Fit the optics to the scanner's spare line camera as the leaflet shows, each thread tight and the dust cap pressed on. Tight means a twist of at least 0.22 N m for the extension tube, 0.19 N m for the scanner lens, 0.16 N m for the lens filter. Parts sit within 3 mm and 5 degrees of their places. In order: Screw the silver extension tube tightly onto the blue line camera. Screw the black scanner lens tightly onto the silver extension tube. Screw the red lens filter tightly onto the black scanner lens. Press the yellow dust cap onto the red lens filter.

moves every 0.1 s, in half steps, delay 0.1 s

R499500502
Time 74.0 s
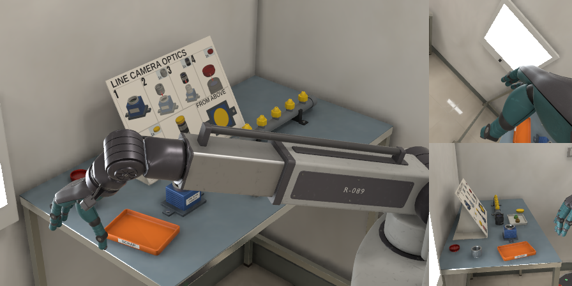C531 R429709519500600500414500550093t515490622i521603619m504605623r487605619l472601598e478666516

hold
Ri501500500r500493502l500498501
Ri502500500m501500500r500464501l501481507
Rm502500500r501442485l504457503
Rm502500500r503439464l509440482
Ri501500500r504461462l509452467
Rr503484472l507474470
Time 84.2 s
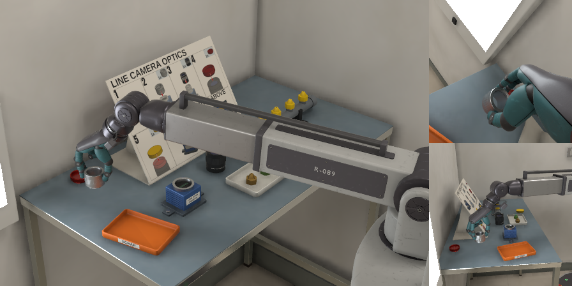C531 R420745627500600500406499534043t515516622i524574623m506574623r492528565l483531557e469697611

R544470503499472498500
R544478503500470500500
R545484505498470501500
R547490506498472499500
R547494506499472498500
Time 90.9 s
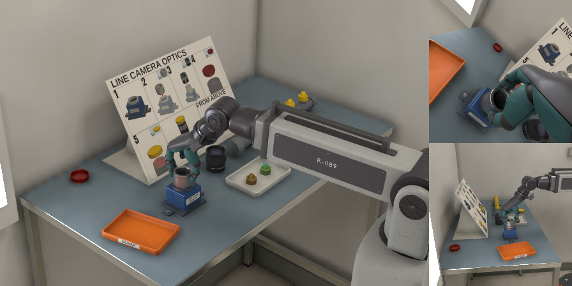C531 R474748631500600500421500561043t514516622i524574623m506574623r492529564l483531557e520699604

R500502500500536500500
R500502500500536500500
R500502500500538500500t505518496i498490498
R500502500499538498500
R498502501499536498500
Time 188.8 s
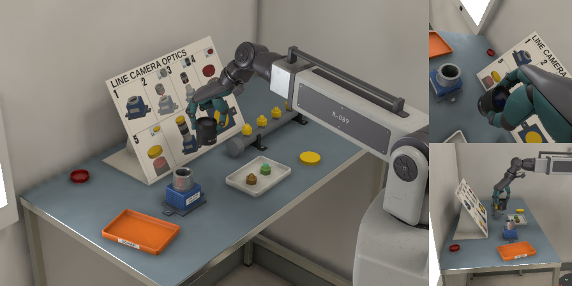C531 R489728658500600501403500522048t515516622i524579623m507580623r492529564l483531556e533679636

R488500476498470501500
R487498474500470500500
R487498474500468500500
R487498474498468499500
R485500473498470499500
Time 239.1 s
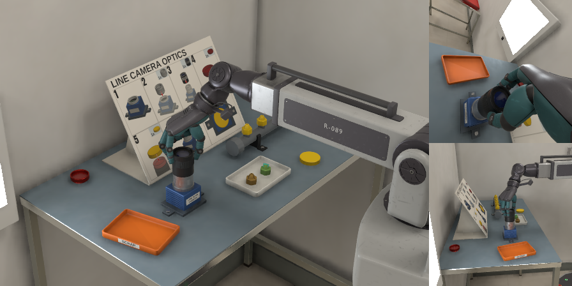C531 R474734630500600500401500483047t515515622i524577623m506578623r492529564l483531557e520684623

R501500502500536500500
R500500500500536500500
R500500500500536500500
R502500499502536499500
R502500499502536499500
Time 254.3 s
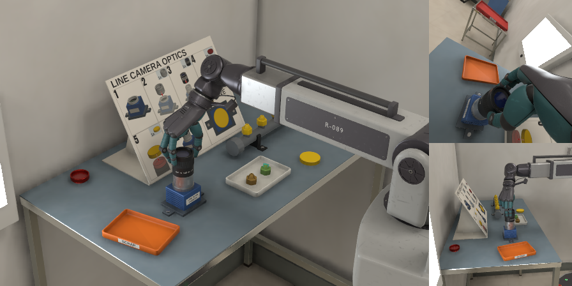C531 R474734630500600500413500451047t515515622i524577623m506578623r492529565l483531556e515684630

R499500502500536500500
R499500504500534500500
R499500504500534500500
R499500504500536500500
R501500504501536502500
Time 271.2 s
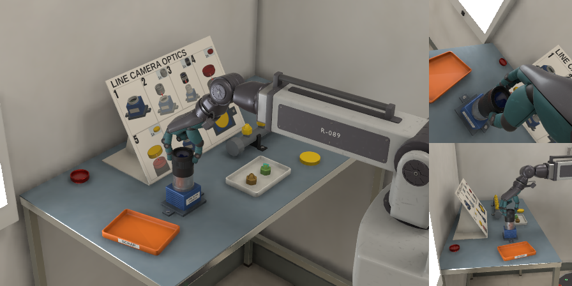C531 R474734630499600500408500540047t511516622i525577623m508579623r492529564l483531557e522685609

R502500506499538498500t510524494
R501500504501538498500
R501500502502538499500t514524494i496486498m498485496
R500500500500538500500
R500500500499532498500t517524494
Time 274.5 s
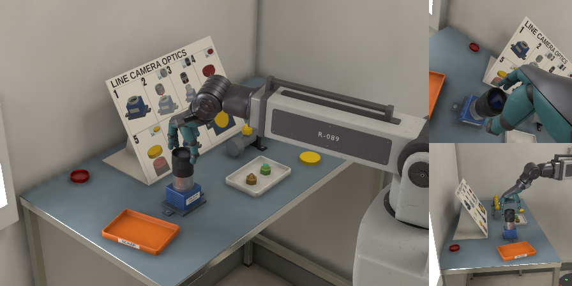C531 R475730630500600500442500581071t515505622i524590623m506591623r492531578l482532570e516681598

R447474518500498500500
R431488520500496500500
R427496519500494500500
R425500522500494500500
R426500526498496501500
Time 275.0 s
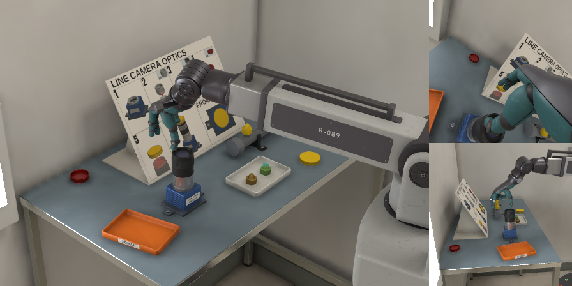C531 R461723634500600500440500580071t515505622i524590623m506591623r492531578l482532570e502675603

R429502527499496502500
R429506529501496502500t500501500m500499500
R433516530501496502500t500505500i500498501m500498500r500500499
R435524529501496502500t500501499i500499500m500500499
R437530529t500503499i500499500m500499499
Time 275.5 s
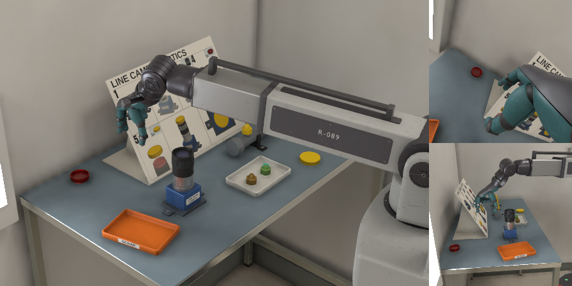C531 R441725641500600500437500577069t515506622i524590623m506590623r492531578l482532570e483676612

R437532529500498500500t500498500m501500500
R439536528500496500500
R441538528t500498500
R443538527501498502500
R447542526501498502500
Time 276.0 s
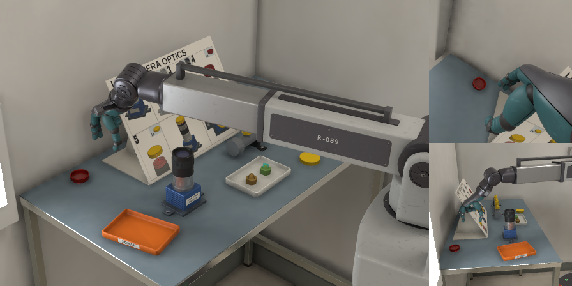C531 R423734649501600499434501576068t515506622i523589623m507589623r492531578l482532570e466684620

R449546528501498502500
R452550529501498502500
R456556528501496502500
R463560524
R472556518
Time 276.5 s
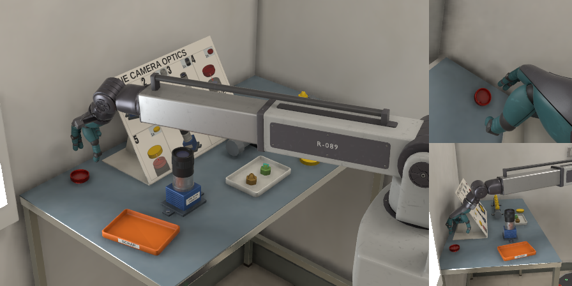C531 R409748656500600499432501574069t515506622i523589623m507589623r492531578l482532570e453696628

R478544512
R486534508500498500500
R491522506
R497512505
hold
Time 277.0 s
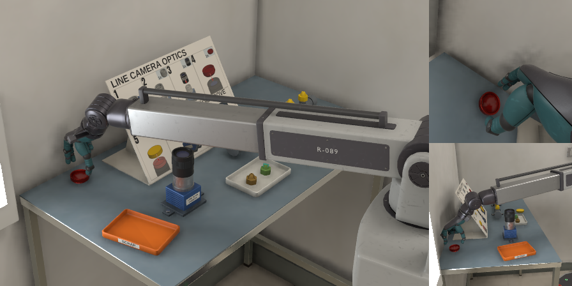C531 R403760659500600499432501573069t515506622i523589623m507589623r492531578l482532570e447706631

hold
hold
R500502500
R500506500
R501510502
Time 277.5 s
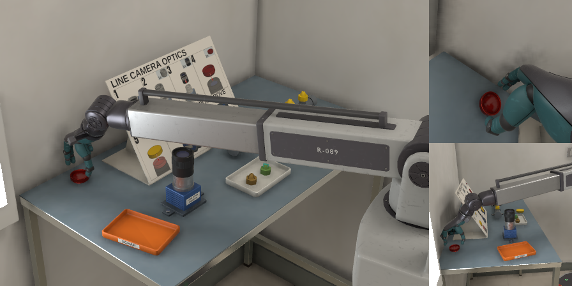C531 R403761659500600500432500573069t515506622i523589623m507589623r492531578l482532570e447707631

R502512501
R502516501
R501518502
R501516502
R501514502
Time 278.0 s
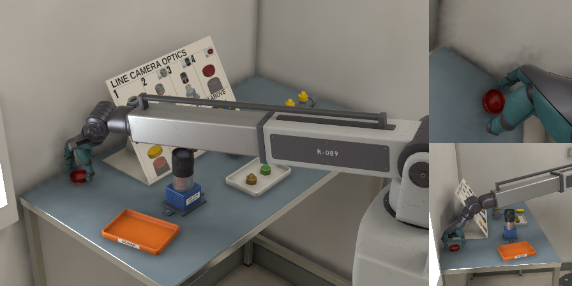C531 R403765659500600500432500573069t515506622i523589623m507589623r492531578l482532570e447710631

R501512502
R501508502
R500504500
hold
hold
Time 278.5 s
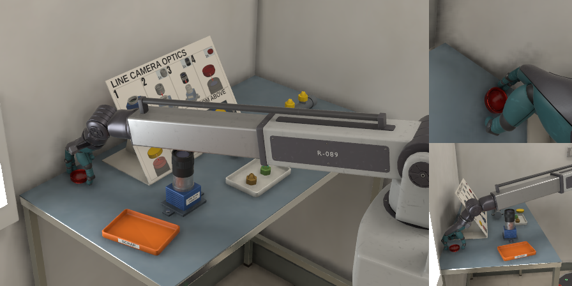C531 R403767659500600500432500573069t515506622i523589623m507589623r492531578l482532570e447713631

hold
Rt500502500i500495500m500497500
Rt500504500i500493500m500495500
hold
Rt500504500i500494500m500495500
Ri500493500m500495500
Rt500503500m500495500
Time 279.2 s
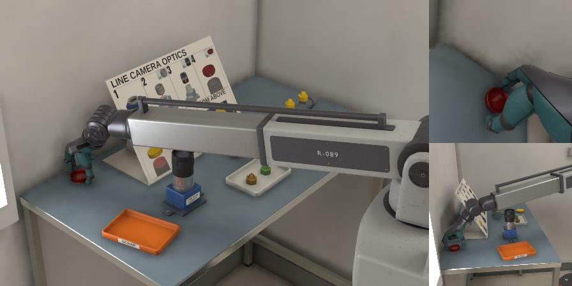C531 R403767659500600500432500573058t515510622i523582623m507584623r492531578l482532570e447713631

Rt500503500i500495500m500495500
Rt500504500i500495500m500494500
Rt500501500i500501500m500494500
R501500502t500499500i500501500m500494500
Rm500494500
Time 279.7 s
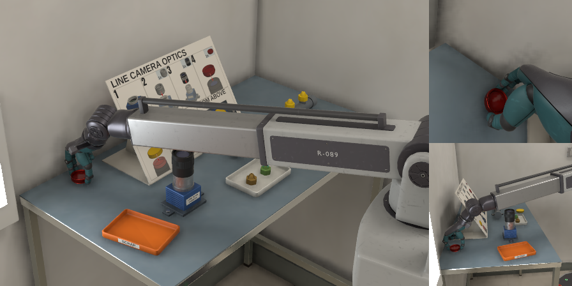C531 R403767659500600500432500573048t515513622i524576623m507576623r492531578l482532570e447713631

Rt500506499i500497500m499497499
Rt500513498i500494499m499496498r500499496l501500497
Rt500517497i499492499m499494497l502499496
Rt500514498m500493498r500499496
Rm500492498r500499496l501499496
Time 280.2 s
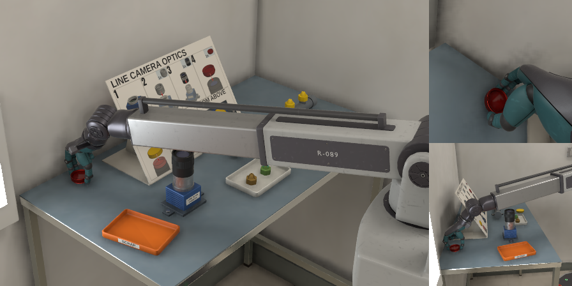C531 R403767660500600500432500573045t515515622i524576623m506575623r492531576l483532568e447713631

Rr500499496l501499496
Rr500499496l501499496
Rr500499496l501500496
R501496502r500499496l501500497
R502488501
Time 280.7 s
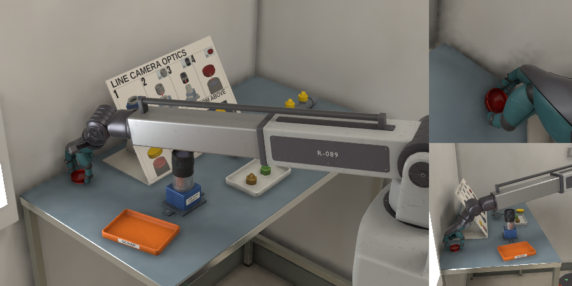C531 R403767660500600500432500573045t515515622i523576623m506574623r492529571l484530561e447713631

R502484501r500499496l500500498
R501482502
R500480500
R502478499500498500500r500500497l500501499
R504472499500496500500
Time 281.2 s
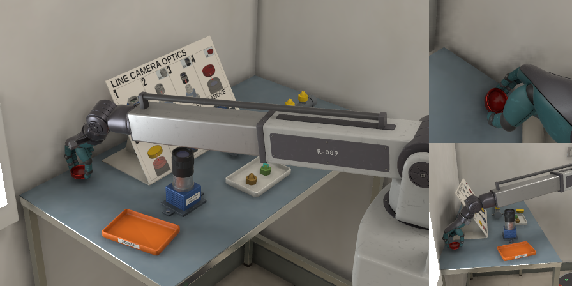C531 R403763660500600500432500573045t515515622i523576623m506574623r492528566l483530558e447709631

R506462498500496500500
R511450495500492500500
R518442489500486500500r499501498
R527438487500482500500
R537444484500478500500
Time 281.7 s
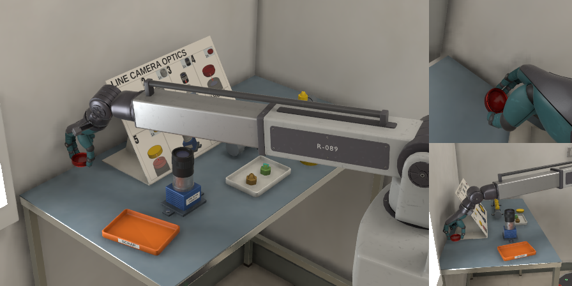C531 R405753658500600500428500569045t515515622i523576623m506574623r492528565l483531557e451699631

R545448482500476500500
R549452481498474501500
R551454480498472501500
R553460480499470498500
R555462481499470498500
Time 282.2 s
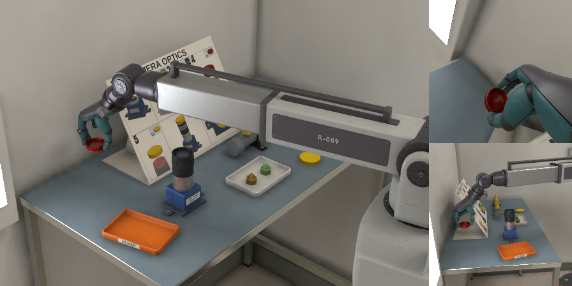C531 R418737652500600500412499548045t515515622i523576623m506574623r492529564l483531557e466687630

R557466481498468501500
R557472481498468501500
R556474483498470499500
R553480482498470499500
R551486482499468498500
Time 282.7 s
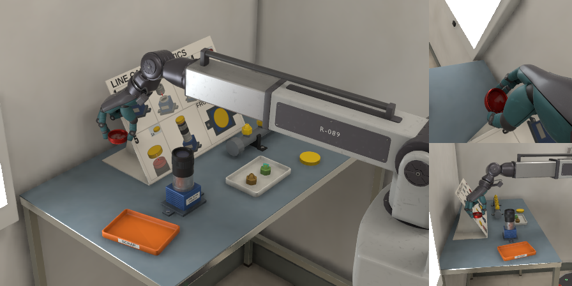C531 R434728646500600500402500520045t515515622i523576623m506574623r492529564l483531557e483679631

R551488482499468498500
R547490483498468499500
R545492484498468499500
R544494486498468499500
R546494486498470499500
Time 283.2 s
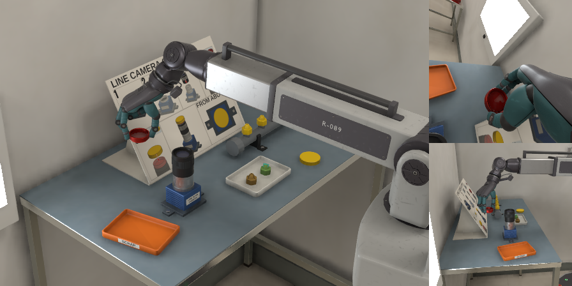C531 R447724641500600501401500490045t515515622i523576623m506574623r492529564l483531557e495676633

R546494486499470498500
R545496484500468500500t499514498m501494499
R545498484498468499500
R549498483498470499500
R551498482499470498500
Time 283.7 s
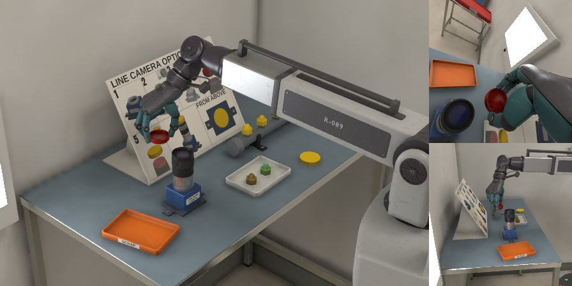C531 R460723636499600500408500461046t513515622i523576623m507575623r492529564l483531557e504675635

R549502483499472498500t502513497m499492498
R543510484498476499500
R534516487498482499500
R522516490499486498500
R513510494499492498500
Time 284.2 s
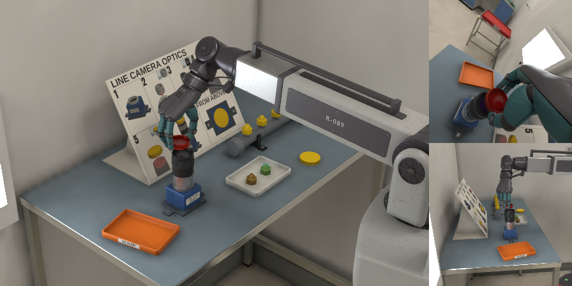C531 R473724631499600500420499440045t514515622i524576623m506575623r492529564l483531557e512676634

hold
R501502502t502513498
hold
hold
R499502502499492498500
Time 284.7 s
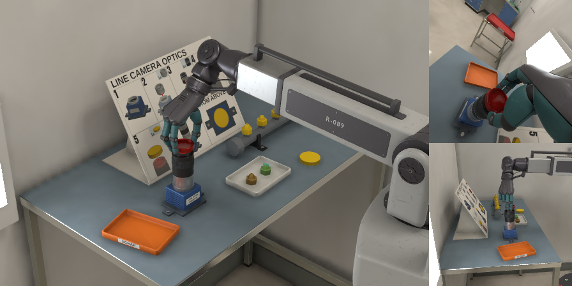C531 R475726630500600500422500437045t515515622i524576623m506575623r492529564l483531557e512677634

R499504502500486500500
hold
hold
hold
R497502503
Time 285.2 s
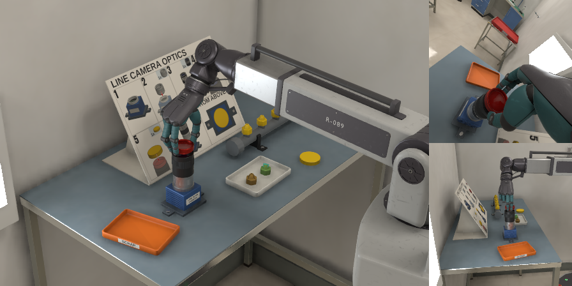C531 R474726630500600500426500432045t515515622i524576623m506575623r492529564l483531557e511678635

R495504503500502500500
R497504503
R498504501
R498504501
R499504502
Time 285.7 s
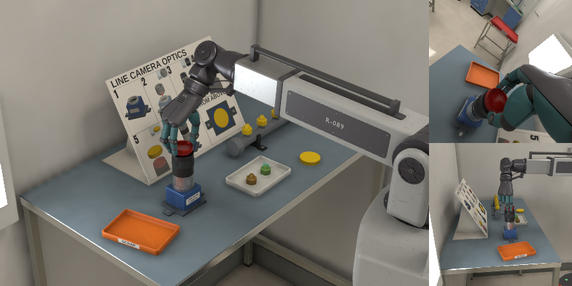C531 R474727630500600500426500433045t515515622i524576623m506575623r492529564l483531557e510678635

R499506502
hold
R500504500
R501504502
R501504502
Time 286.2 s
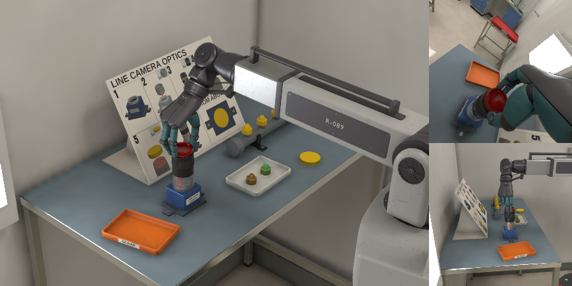C531 R474729630500600500426500433045t515515622i524576623m506574623r492529564l483531557e510679635

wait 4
R499504502
hold
R498504501500506500500
R498504501500512500500
R500504500500516500500
R501504502500522500500
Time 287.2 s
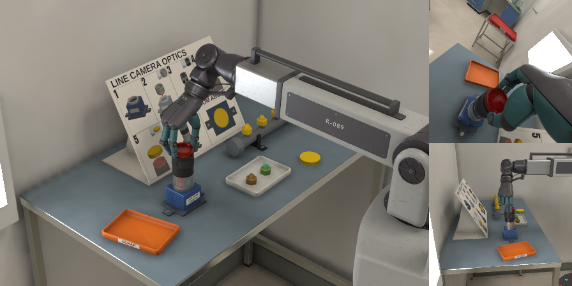C531 R474729630500600500423500436045t515515622i524576623m506574623r492529564l483531557e511680634

R499502502500528500500
R499502502500532500500
R501504502500534500500
R501502502500536500500
R498502501500536500500
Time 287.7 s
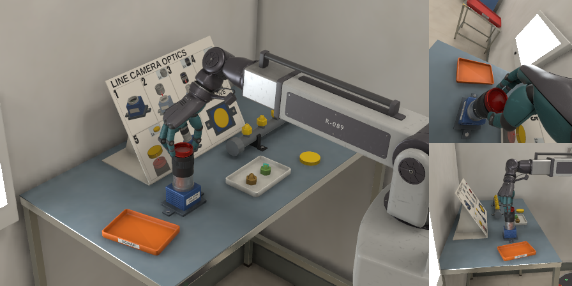C531 R474729631500600500409500459045t514515622i524576623m506575623r492529564l483531557e516680629

R498502501500536500500
R501502502500536500500
R501502502501536502500
R498502501501536502500
R498502501500536500500
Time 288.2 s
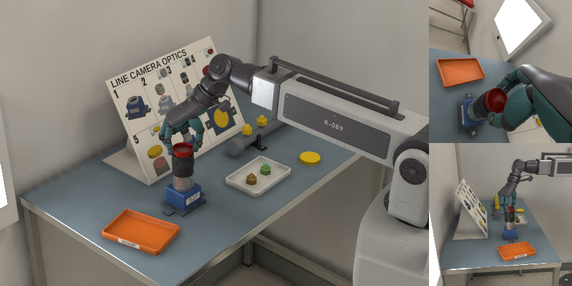C531 R474729631500600500400500492045t514515622i524576623m506575623r492529564l483531557e520680621

R498502501500536500500
R498502501500536500500
R498502501500536500500
R498504501500534500500
R498504501500534500500
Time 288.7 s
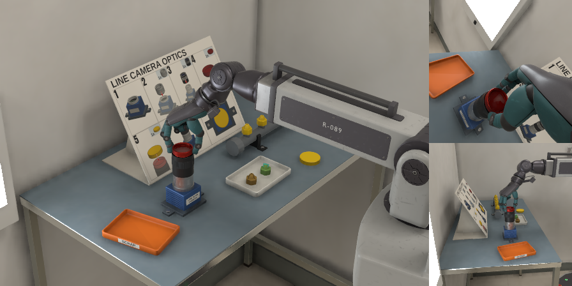C531 R474729631500600500403500526045t514515622i523576623m506575623r492529564l483531557e521680613

R498502501500536500500
R498502501500536500500
R498504501502536499500t504514497m501493498
R498504501502536499500
R496502501500536500500
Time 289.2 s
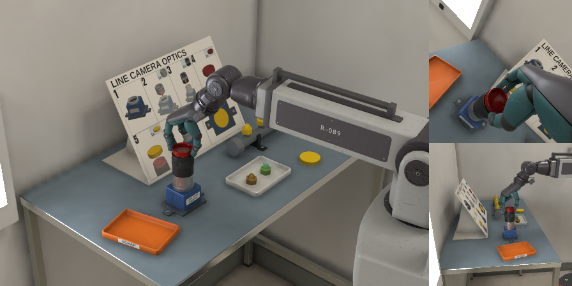C531 R474729631500600500417500556045t514515622i523576623m506575623r492529564l483531557e520680605

R496502501500536500500
R496502501500536500500
R496502499500536500500
R496502499500536500500
R496502501500534500500
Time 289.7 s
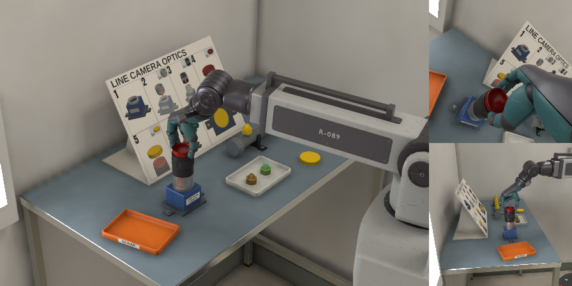C531 R474729631500600500441500581045t514515622i523576623m507575623r492529564l483531557e515680599

R496502501500534500500
R496502499500536500500t505513498
R496502499500536500500
R496502499500536500500
R496502499500536500500
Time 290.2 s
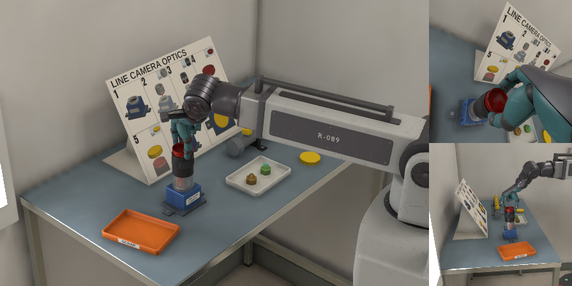C531 R474729631500600500471500596045t514515622i523576623m507575623r492529564l483531557e509680595

R496502499500536500500
R496502499500536500500
R496502501500536500500
R494502502500534500500
R494502500499534498500t506513497i498492499
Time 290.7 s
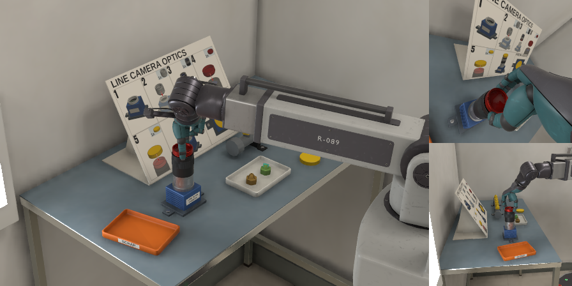C531 R475729631499600500505500600045t514515622i523576623m507575623r492529564l483531557e500680594

R494502500499536498500
R494502500500536500500
R494502500500536500500
R494502502500536500500
R494502502500536500500
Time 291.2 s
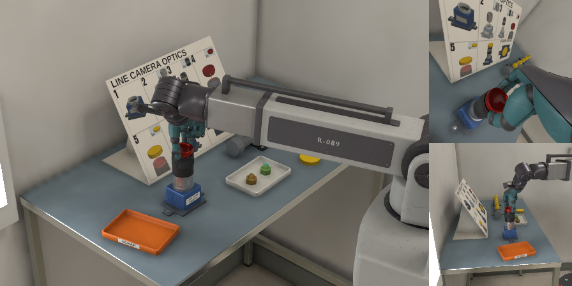C531 R475729631500600501537499593045t515516622i522577623m507576623r492529564l483531557e491680595

R494502502498536501500
R494502502498534501500
R494502502500534500500
R495502503500536500500t504511498i500490499m499490498
R495502503498536501500
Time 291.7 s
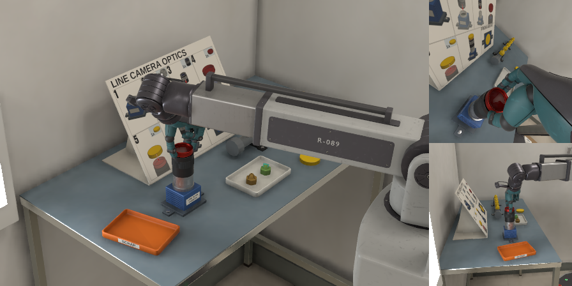C531 R475729630500600501566500575045t516516622i522577623m507576623r492529564l483531557e482680598

R495502503498534501500
R495502503500530500500
R495502503500524500500
R495502503498518501500
R495502503498514501500
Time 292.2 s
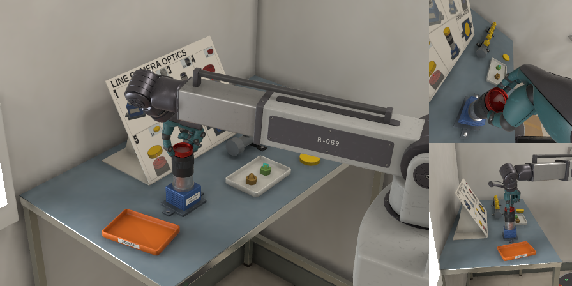C531 R474729631500600501585500553045t516516622i523577623m506576623r492529564l483531557e476680603

R495502503500510500500t503511498
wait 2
Rt502509499i499493500m500493499r500500499
Rt501503500i500498500m500498500
Rt500499500i500501500m500501500r499500500
Rr499500500
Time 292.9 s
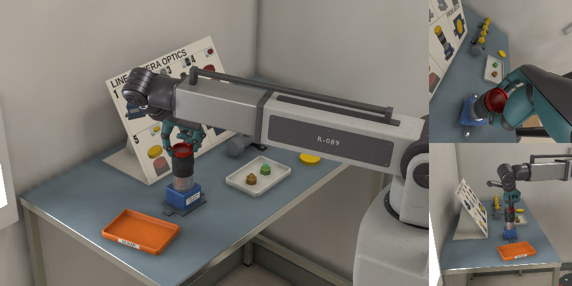C531 R474729631500600500588500547047t514516622i523578623m506577623r492529564l483531557e475680605

Rt501499500r500500499
Rt501499500i500501500m500500499r500500499
R499502502t500497500i500502500m500502500
Rt500494500i500507500m500508500r500500503l500500504
Rt500493500i500507500m501510500r500499505
Rt500496500m501507499r500502509l500500507
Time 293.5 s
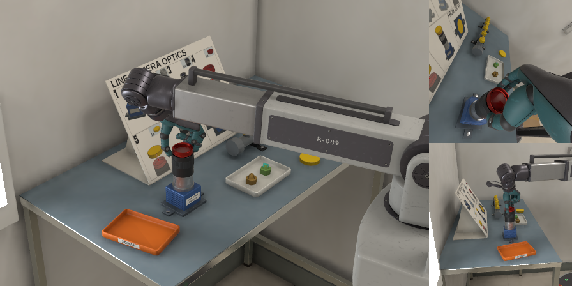C531 R474729631500600500588500547055t515512622i523582623m505582623r492528565l483531557e474680605

Ri501502500m501502500r500502507l500501509
Rm500499500r499503507
R501500502500498500500r500501503l500501502
R501500502500492500500r500501503l500501502
R498500501500488500500l500501503
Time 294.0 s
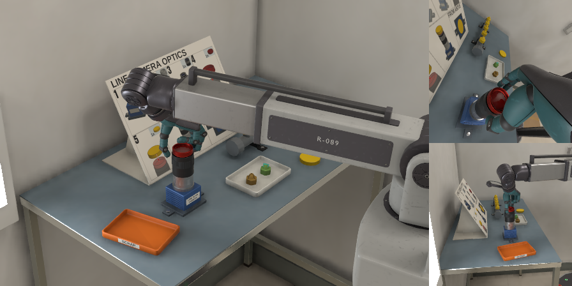C531 R474729631500600500588500547064t515508622i524587623m506588623r491531576l482532567e474680605

R498500501500484500500
R501500502500478500500
R501500502500472500500l500500501
R501500502500466500500l500500501
R501500502500464500500
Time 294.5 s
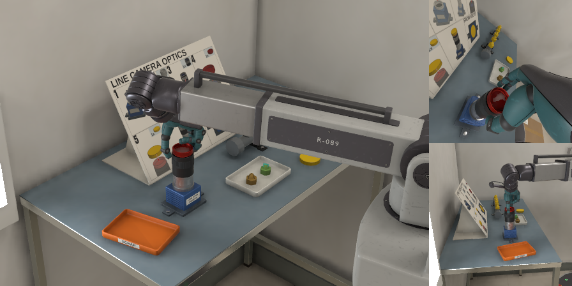C531 R474729631500600500578500563064t515508622i524587623m506587623r492531578l482533570e478680601

R501500502500464500500
R499498502500464500500
R499500502500464500500
R501500502500464500500
R502500501501464502500
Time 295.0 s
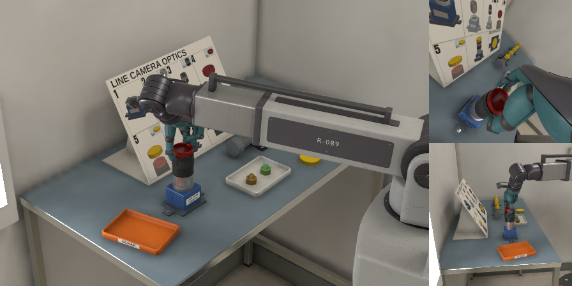C531 R474729631500600500551500586064t515508622i524587623m506587623r492531578l482532570e486680597

R501500502501464502500
R501500502500464500500
R501500502500466500500
R501500502501466502500
R499500502501464502500
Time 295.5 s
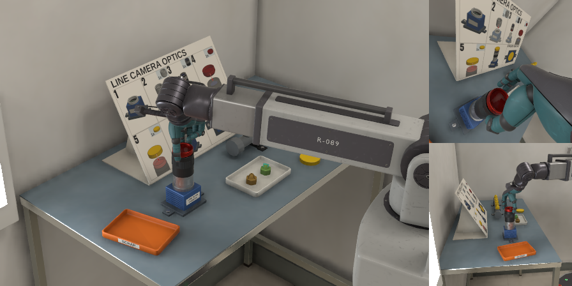C531 R474729631501600500518500598064t515508622i524587623m506587623r492531578l482532570e495680594

R498500501500464500500
R500500500500464500500
R501500502500464500500
R501500502501464502500
R501500502499464502500
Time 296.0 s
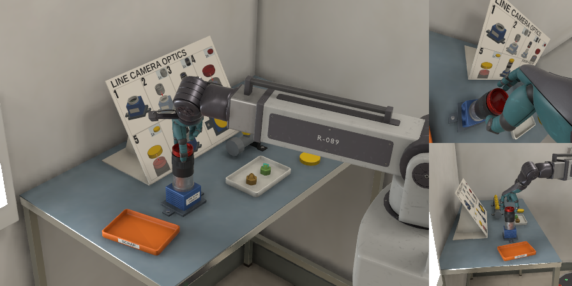C531 R474729631501600500483500599064t515508622i524587623m506587623r492531578l482532570e505680594

R501500502498464501500
R499500502500464500500
R499500502500464500500
R501500502500464500500
R501500502499464502500
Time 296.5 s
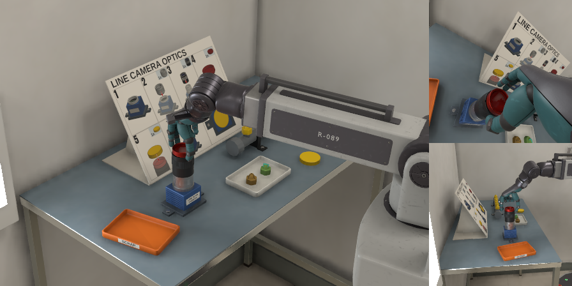C531 R474729631501600500450500587064t515508622i524587623m506587623r492531578l482532570e513680597

R501500502499464502500
R501500502500466500500
R499500502500466500500
R499500502498464501500
R499500502498464501500
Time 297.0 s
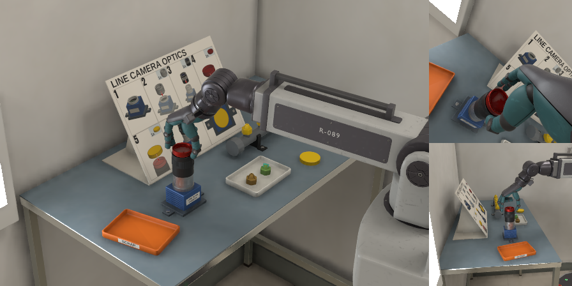C531 R474729630500600500426500567064t515508622i524587623m506587623r492531578l482532570e519680603

R501500502500464500500
R501500502500464500500
R501500502498464501500
R499500502498464501500
R499500502500464500500
